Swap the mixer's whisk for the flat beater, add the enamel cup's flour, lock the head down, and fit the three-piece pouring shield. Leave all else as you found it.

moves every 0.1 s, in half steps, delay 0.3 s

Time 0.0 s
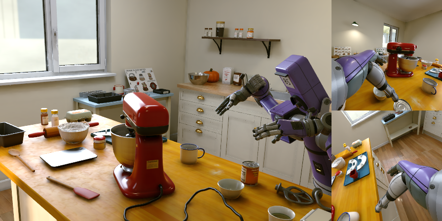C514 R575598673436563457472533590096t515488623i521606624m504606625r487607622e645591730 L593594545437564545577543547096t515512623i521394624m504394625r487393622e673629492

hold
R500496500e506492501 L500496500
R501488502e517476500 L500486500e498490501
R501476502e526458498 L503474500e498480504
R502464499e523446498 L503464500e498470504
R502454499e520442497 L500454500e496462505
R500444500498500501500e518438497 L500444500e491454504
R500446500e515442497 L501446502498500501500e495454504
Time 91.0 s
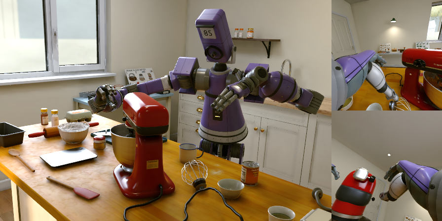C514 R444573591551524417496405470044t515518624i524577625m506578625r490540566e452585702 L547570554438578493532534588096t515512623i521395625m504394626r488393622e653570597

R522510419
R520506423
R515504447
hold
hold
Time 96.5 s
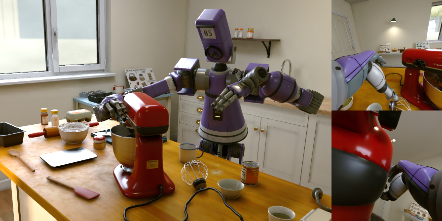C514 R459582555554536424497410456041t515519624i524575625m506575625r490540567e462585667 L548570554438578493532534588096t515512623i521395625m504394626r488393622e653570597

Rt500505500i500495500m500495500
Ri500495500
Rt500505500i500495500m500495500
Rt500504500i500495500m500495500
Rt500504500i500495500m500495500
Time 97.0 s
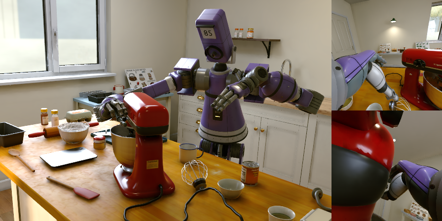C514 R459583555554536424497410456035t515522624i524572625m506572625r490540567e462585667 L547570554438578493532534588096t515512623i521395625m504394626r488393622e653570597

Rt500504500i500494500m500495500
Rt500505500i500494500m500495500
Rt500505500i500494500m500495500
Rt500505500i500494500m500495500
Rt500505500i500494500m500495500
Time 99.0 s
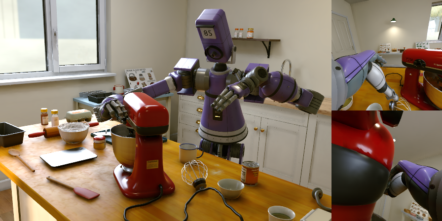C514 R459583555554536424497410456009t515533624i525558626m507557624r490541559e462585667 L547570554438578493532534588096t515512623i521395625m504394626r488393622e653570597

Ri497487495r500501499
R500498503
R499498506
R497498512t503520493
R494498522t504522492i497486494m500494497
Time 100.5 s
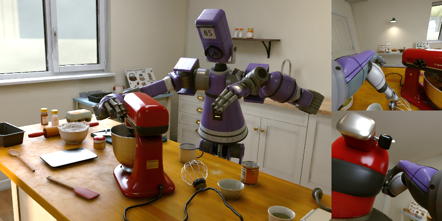C514 R457583563554536424497410456008t515534624i525558626m506556624r490543556e458586676 L547570554438578493532534588096t515512623i521395625m504394626r488393622e654570597

hold
Ri496484494
hold
hold
hold
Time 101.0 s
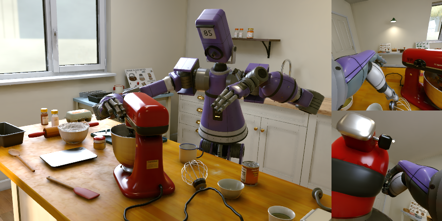C514 R457583563554536424497410456008t515534624i525558626m506556624r490543556e458586676 L547570554438578493532534588096t515512623i521395625m504394626r488393622e654570597

hold
hold
hold
hold
hold
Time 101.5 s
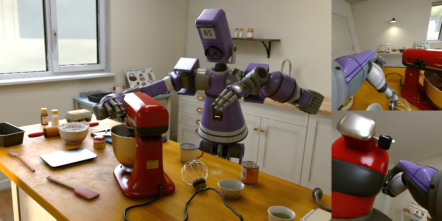C514 R457583563554536424497410456008t514534624i525558626m506556624r490543556e458586676 L547570554438578493532534588096t515512623i521395625m504394626r488393622e653570597

hold
hold
hold
hold
hold
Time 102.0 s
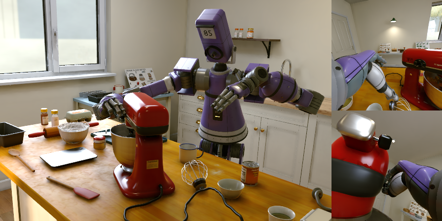C514 R457583563554536424497410456008t514534624i525558626m506556624r490543556e458586676 L547570554438578493532534588096t515512623i521395625m504394626r488393622e653570597

hold
hold
hold
hold
hold
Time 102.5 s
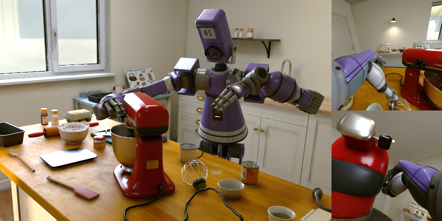C514 R457583563554536424497410456008t514534624i525558626m506556624r490543556e458586676 L547570554438578493532534588096t515512623i521395625m504394626r488393622e653570597

hold
hold
hold
hold
hold
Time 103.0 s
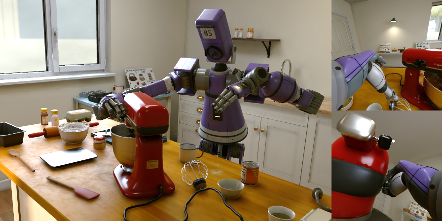C514 R457583563554536424497410456008t514534624i525558626m506556624r490543556e458586676 L547570554438578493532534588096t515512623i521395625m504394626r488393622e653570597

hold
Rt505521492i496483493
hold
hold
hold
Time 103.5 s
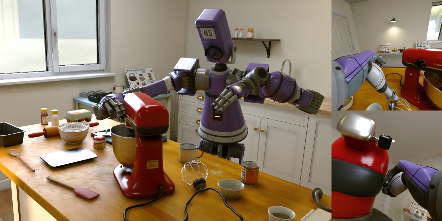C514 R457583563554536424497410456008t514534624i525558626m506556624r490543556e458586676 L547570554438578493532534588096t515512623i521395625m504394626r488393622e653570597

hold
hold
hold
hold
hold
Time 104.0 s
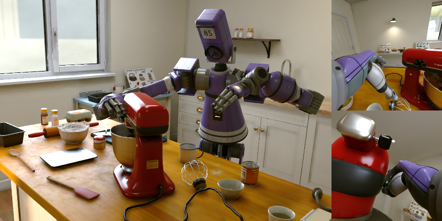C514 R457583563554536424497410456008t515534624i525558626m506556624r490543556e458586676 L547570554438578493532534588096t515512623i521395625m504394626r488393622e653570597

hold
hold
Ri496482493m500495498
hold
hold
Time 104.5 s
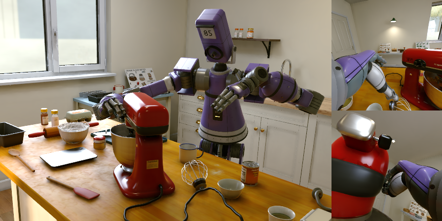C514 R457583563554536424497410456008t515534624i525558626m506556624r490543556e458586676 L547570554438578493532534588096t515512623i521395625m504394626r488393622e653570597

hold
hold
hold
hold
hold
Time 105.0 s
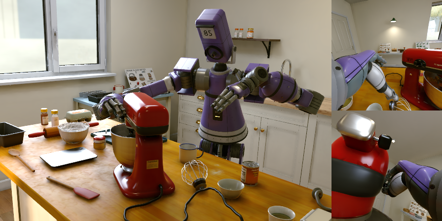C514 R456583563554536424497410456008t515534624i526558626m506556625r490543556e458586676 L547570554438578493532534588096t515512623i521395625m504394626r488393622e653570597

hold
hold
hold
hold
hold
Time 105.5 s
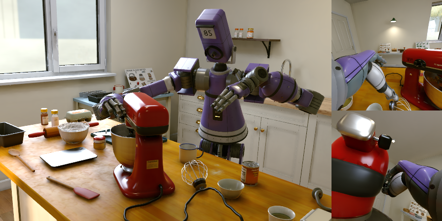C514 R456583563554536424497410456008t515534624i526558626m506556625r490543556e458586676 L547570554438578493532534588096t515512623i521395625m504394626r488393622e653570597

Rt506521492i495482492
hold
hold
hold
hold
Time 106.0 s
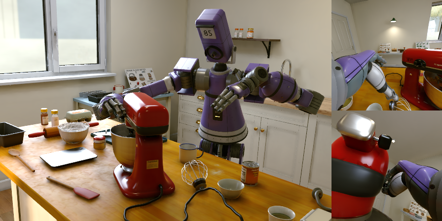C514 R456583563554536424497410456008t515534624i525558626m506556625r490543556e458586676 L547570554438578493532534588096t515512623i521395625m504394626r488393622e653570597

hold
hold
hold
hold
hold
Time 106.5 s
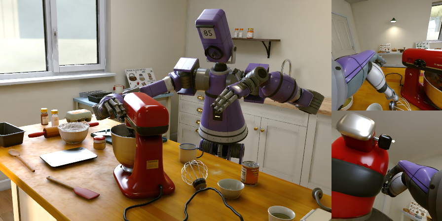C514 R456583563554536424497410456008t515534624i525558626m506556625r490543556e458586676 L547570554438578493532534588096t515512623i521395625m504394626r488393622e653570597

hold
hold
hold
hold
hold
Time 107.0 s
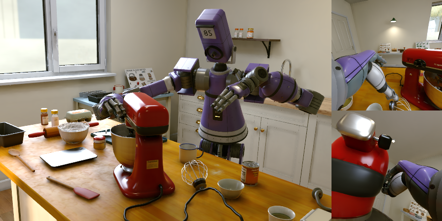C514 R456583563554536424497410456008t515534624i525558626m506556625r490543556e458586676 L547570554438578493532534588096t515512623i521395625m504394626r488393622e653570597

hold
hold
R499496506t504513496i496489496m500497499
R500496503t501502500i499498500m500499500
Rt500499500i500501500m500501500
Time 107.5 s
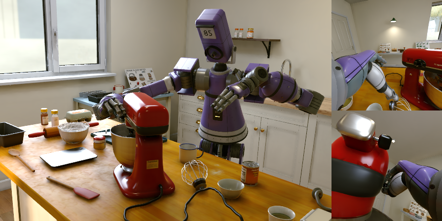C514 R456583563554536424497410456008t515534624i525558626m506556625r490543556e458586676 L547570554438578493532534588096t515512623i521395625m504394626r488393622e653570597

R500498503t500499500i501501500m500502500
Rt500499499i501502499m500503499
Rt500499500i500503500m500503500
Rt501494499i500509499m500509500r500499503
Rt501489500i499511500m500515500r500498506
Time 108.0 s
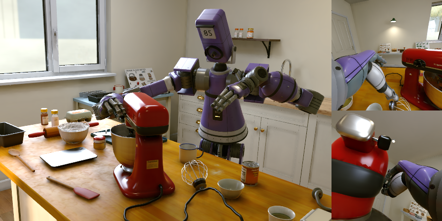C514 R456583563554536424497410456013t515531625i525560626m506557625r490543556e458586676 L547570554438578493532534588096t515512623i521395625m504394626r488393622e653570597

Rr500498508
Rt500496500i499504500m500506500
Rt500501500r500500504
R498500504t499500500i499502500m500501501
R485494526t500499500m500501500r500500502
